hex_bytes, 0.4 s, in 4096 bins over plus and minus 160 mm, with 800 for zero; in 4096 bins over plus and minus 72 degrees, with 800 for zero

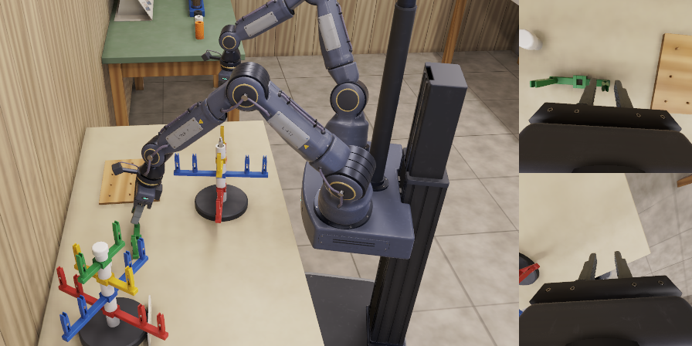R -71 919 1691, 0 100 0, 28 0 96, 33. L -313 1018 1195, -34 94 -5, -13 0 99, 33. Base. Camera 1071, 2 59 81, 100 -3 0

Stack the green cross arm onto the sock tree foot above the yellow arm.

800800800800800800B3F8BF7D45D27897B793CB3F800800800
